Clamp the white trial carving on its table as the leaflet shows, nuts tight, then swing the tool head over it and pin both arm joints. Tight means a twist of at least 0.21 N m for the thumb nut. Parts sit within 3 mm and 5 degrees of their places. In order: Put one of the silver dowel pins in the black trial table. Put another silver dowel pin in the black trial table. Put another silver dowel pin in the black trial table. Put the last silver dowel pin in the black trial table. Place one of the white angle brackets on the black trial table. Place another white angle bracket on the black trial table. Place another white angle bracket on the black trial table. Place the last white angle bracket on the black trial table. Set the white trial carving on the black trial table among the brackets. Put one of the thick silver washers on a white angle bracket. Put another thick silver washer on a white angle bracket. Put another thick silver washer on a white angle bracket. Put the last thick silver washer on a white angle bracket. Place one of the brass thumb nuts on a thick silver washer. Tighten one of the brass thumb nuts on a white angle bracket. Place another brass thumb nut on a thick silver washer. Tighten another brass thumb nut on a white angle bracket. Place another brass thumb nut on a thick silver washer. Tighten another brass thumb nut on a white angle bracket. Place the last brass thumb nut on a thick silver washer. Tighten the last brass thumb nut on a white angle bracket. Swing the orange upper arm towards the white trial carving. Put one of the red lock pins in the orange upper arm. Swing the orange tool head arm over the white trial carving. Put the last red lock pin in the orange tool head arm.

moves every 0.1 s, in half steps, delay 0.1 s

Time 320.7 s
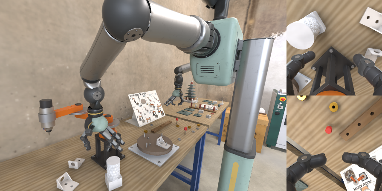C511 R579579550501600500402501481022t500479629i523601630m500519631r477602629e643477566 L449586381501600503400501508062t500540645i523397629m500461646r477397629e487474332

L404516520e440498576
L408508547498500504500e436498590
L422510567496498503500e439506601
L436518579e446520605
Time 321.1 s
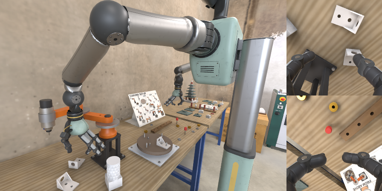C511 R579579550501600500402501481022t500479629i523601630m500519631r477602629e643477566 L426590389500600502401500510062t500540645i523397629m500461646r477397629e474474351

L454536575e457528602
L472554560499500502500e470536591
L486562538498502504500e481544572
L498562517499504502500
